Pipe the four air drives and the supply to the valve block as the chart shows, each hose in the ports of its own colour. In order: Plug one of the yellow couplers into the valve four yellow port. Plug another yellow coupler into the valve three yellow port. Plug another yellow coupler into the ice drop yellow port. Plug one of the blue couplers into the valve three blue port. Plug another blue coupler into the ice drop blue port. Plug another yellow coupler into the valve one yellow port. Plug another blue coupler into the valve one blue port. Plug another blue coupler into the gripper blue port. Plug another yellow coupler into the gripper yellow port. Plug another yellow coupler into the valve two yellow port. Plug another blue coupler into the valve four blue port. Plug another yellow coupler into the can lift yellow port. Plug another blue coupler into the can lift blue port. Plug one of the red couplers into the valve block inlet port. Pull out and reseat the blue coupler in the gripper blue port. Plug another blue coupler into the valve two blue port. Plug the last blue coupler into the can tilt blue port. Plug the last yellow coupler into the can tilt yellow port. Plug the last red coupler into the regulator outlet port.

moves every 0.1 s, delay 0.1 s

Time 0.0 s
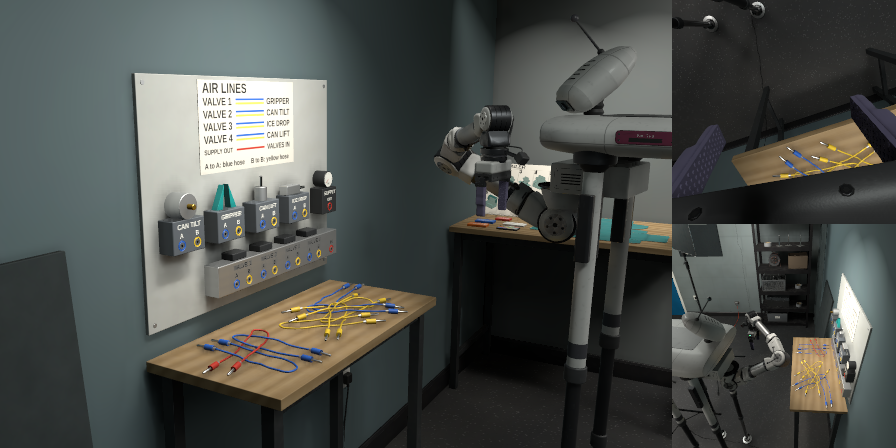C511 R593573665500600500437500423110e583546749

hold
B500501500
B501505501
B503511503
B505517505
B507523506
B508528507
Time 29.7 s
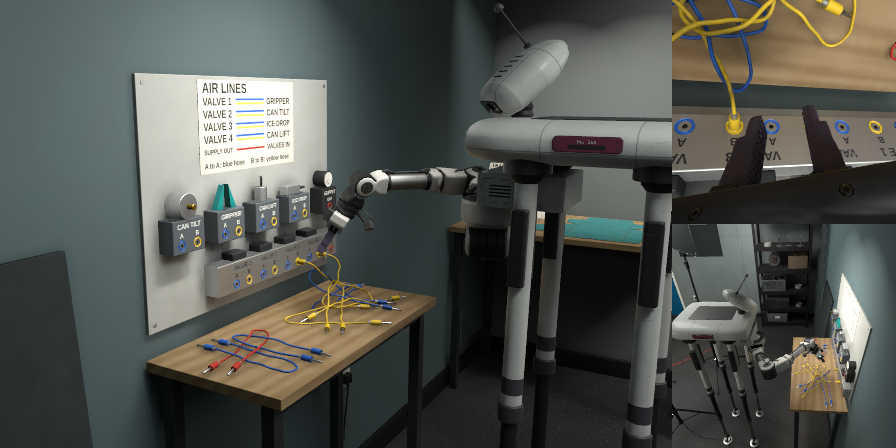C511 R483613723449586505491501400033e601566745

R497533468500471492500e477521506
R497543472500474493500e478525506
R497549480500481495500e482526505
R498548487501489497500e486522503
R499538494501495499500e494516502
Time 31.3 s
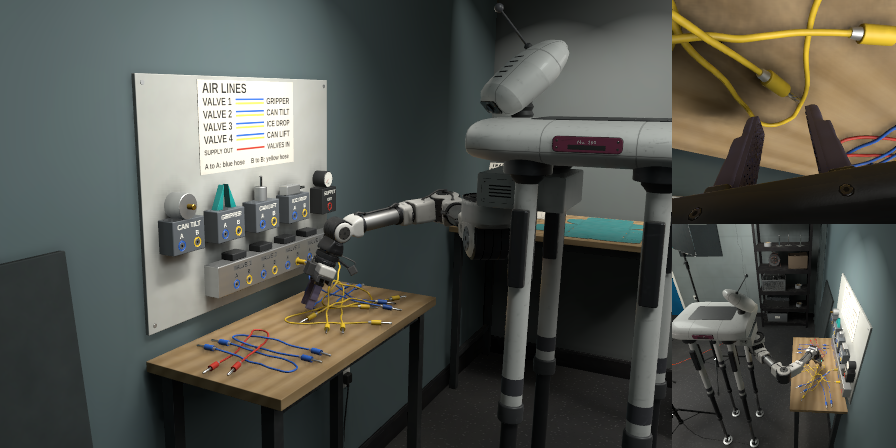C511 R472648702461591489527500404031e578584747

R491523492500504501500e485510497
R498519497500502501512
R501510500
hold
R501501500
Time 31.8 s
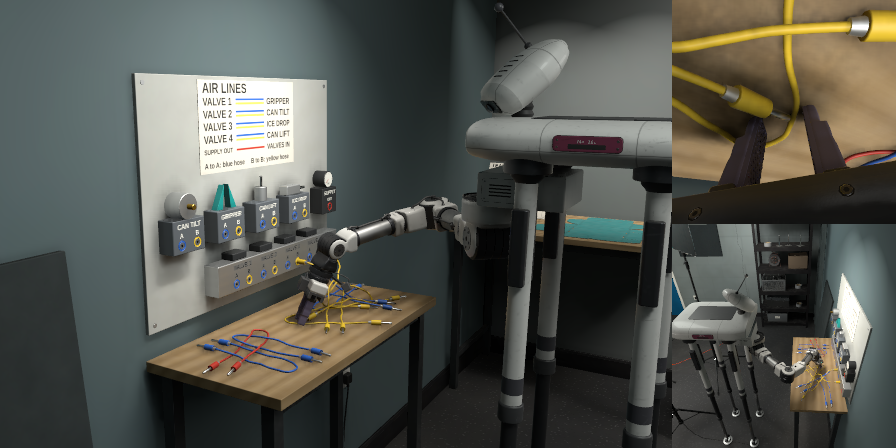C511 R469657699460591491522500402040e570588746

R502501500500500500495
R509500505
R516499511500500499491
R521498515
R519497514
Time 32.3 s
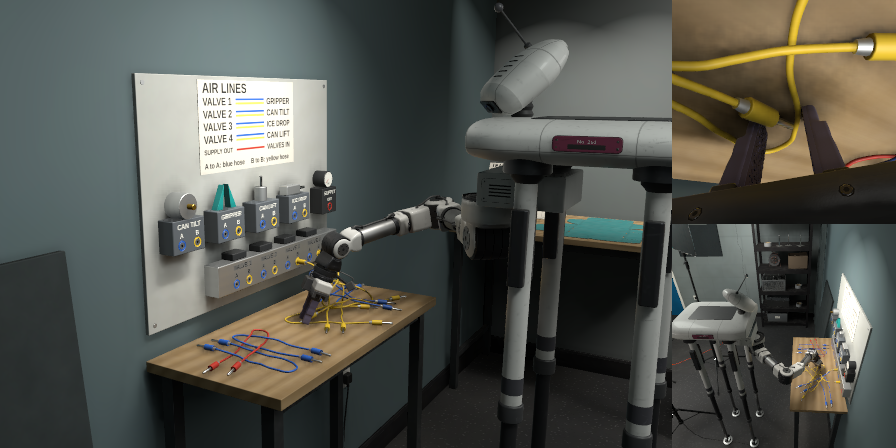C511 R473657701460591492521500402033e574588747

R512497509
R505499504
hold
R500500500500499500468
hold
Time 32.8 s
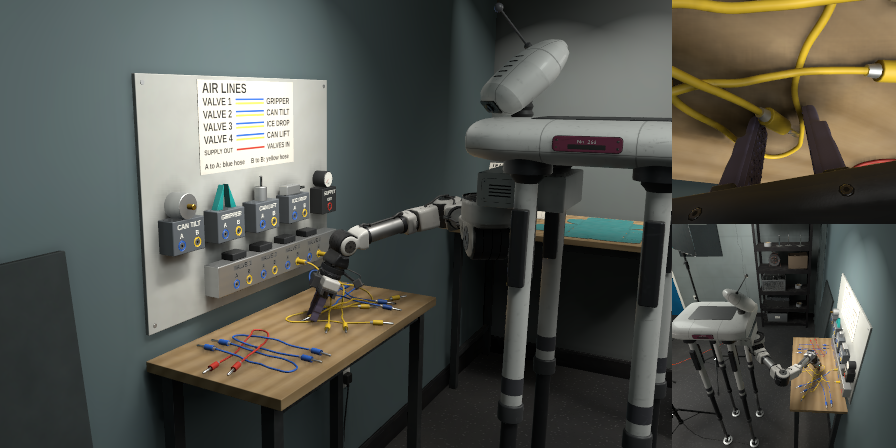C511 R477656704460591491522500402033e581588748

hold
hold
hold
hold
hold
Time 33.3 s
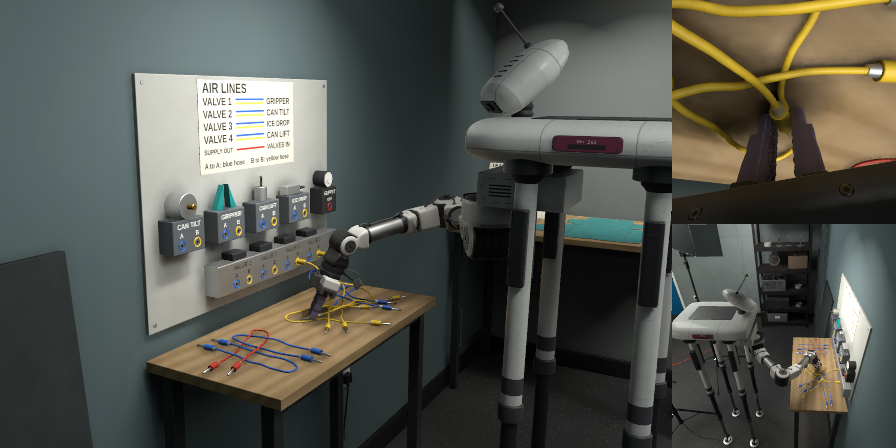C511 R477656704460591491522500403014e581588748

hold
R501493501
R502484501e503488500
R503468501e506480500
R504454501500501500500e508473499
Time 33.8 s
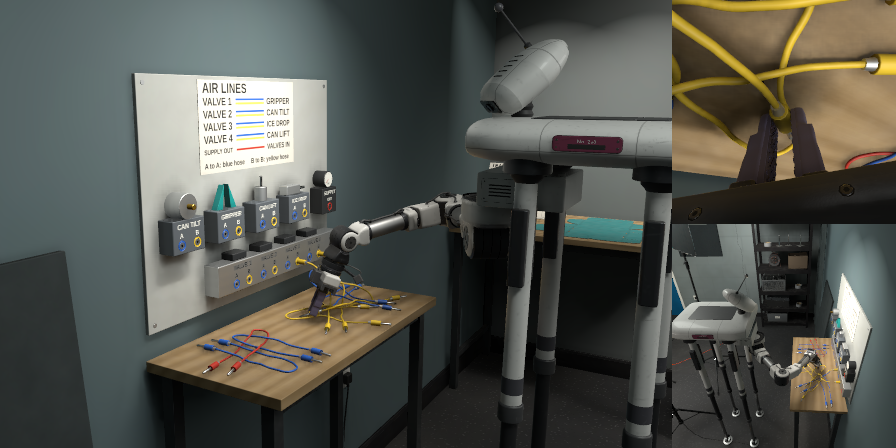C511 R478652705460591491522500403014e582586748

R505443503e511470498
R507439506500503501500e515469497
R510439513500507502500e521471496
R513442520499513503500e527473495
R517447530499518504500e534477494
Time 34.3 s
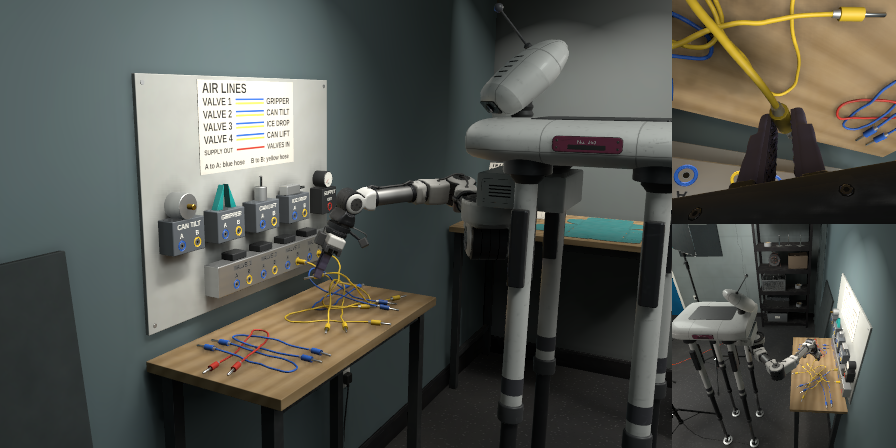C511 R481623708458590494515501401014e588572747

R519451537500523506500e538478492
R520455541501526507500e539479490
R520458543501527507500e535477487
R517462544502526506500e528478487
R511465545502525506500e517490493
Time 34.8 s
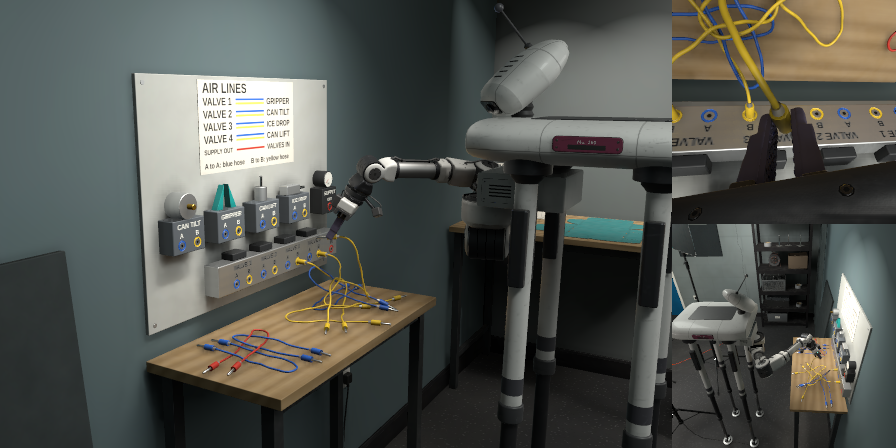C511 R491600727450585513474500403014e606560742

R499473543502521505500e500502501
R489483540502516504500
R484494529502510502500
R485499517
R491501507
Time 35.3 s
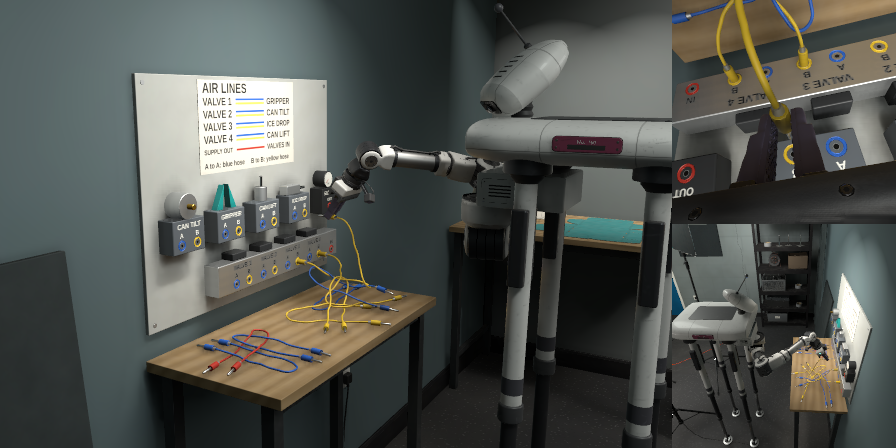C511 R489590745450582530448500414014e607558741

hold
hold
R500500499
hold
hold
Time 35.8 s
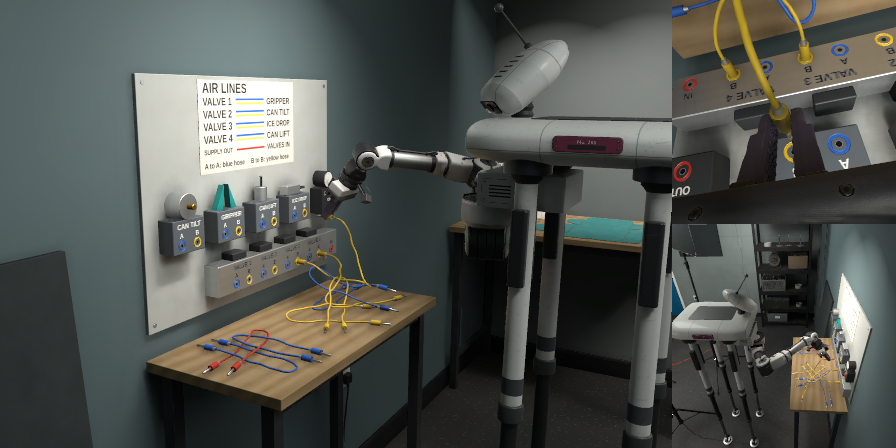C511 R487591747450581530448500415014e604558742

hold
R493498506
R486497512
R483497513e485499502
R486499510e489498501
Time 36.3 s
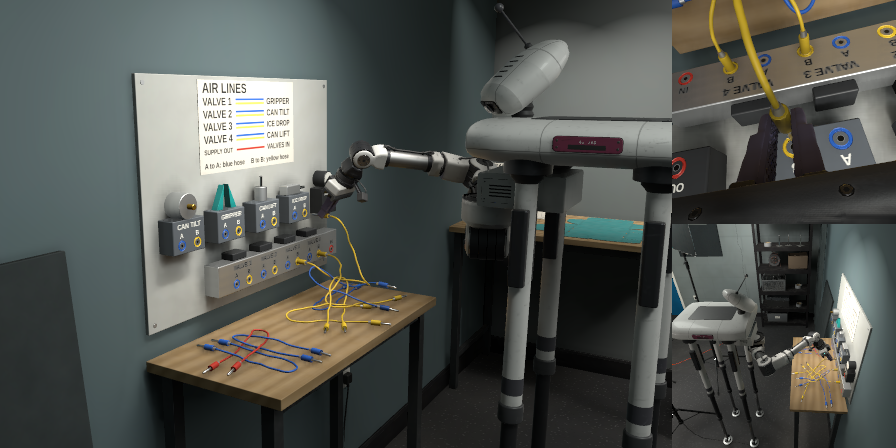C511 R484590749450581530448500414014e602559742

R490499506e492497500
R493500504
R492499504
R491499505
R489500507
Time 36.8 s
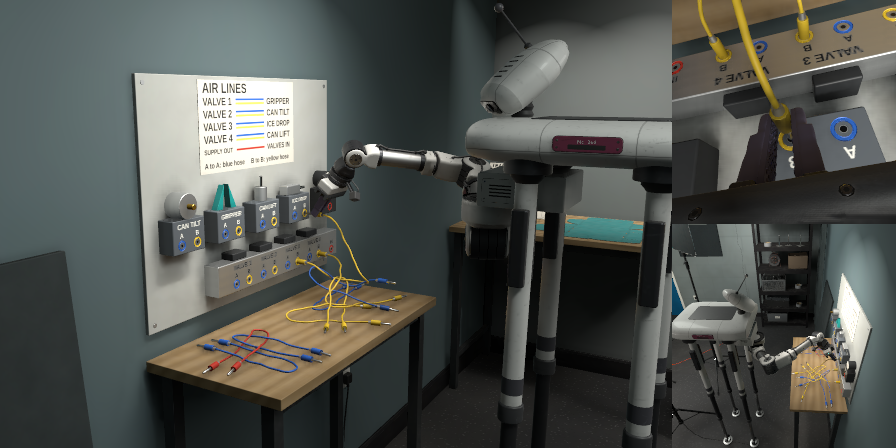C511 R479590752450581530448500414014e597558743

R489500507
R492500505
R496500502
hold
hold
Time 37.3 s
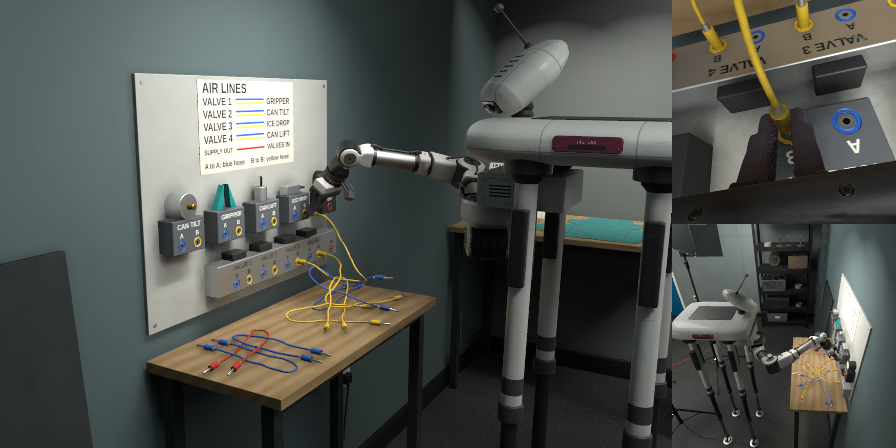C511 R475590755451581530448500415014e593559743

hold
R495500503
R491500505
hold
R494500503
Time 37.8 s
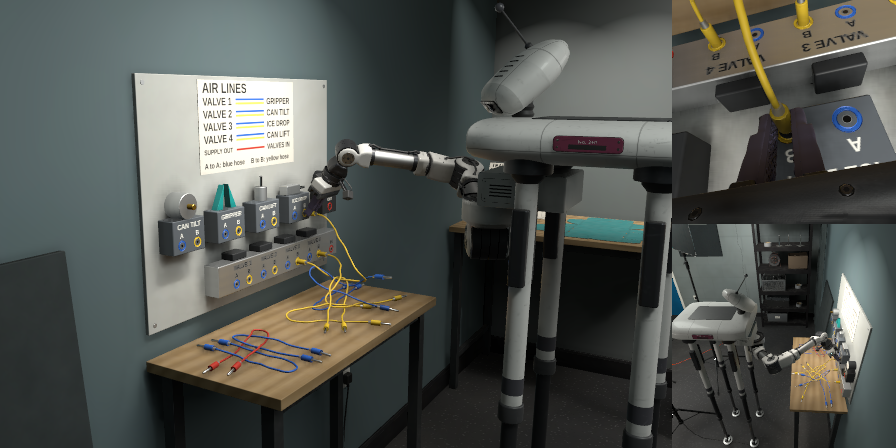C511 R474590755451582530448500415014e592559743

hold
hold
R499500501
R502500499501500501510
R503500499500500501508
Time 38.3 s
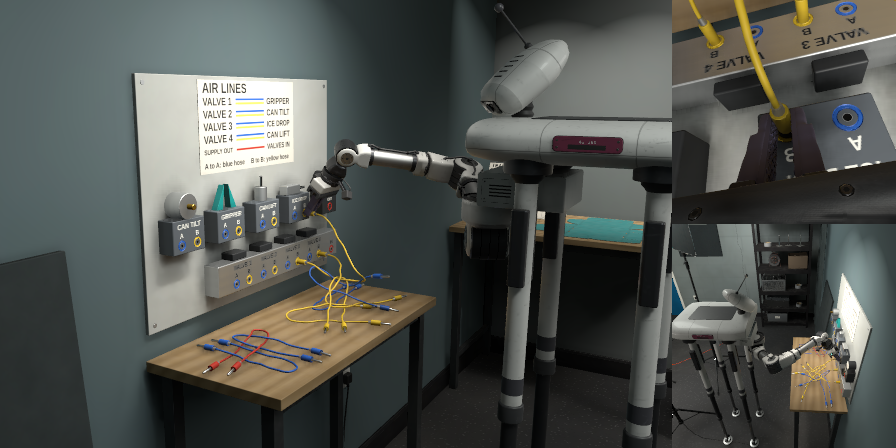C511 R474590756451581530448500415014e591559743

hold
hold
R501499499
R503500497
R506500496500500500478e507495498
